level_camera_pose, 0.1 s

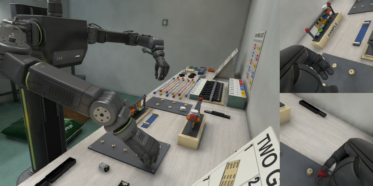R 45 348 433, 13 95 28, 91 0 -41, 4, tips 13 26 104, 13 50 106, 5 37 57, -8 35 50, -18 34 45. L 115 239 963, -12 99 -7, -52 0 85, 18, tips 13 -24 104, 20 -55 106, 5 -55 105, -8 -34 55, -18 -33 50. Base. Camera 377, 2 33 95, 100 -6 0
R511587358513595528591500459004t500500500i500500500m500500500r500500500l500500500 L529560491488599493448500585018t500500500i500500500m500500500r500500500l500500500 B500500500

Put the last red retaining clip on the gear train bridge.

R511587358512596526591500459000t501506499i501494498m500500499
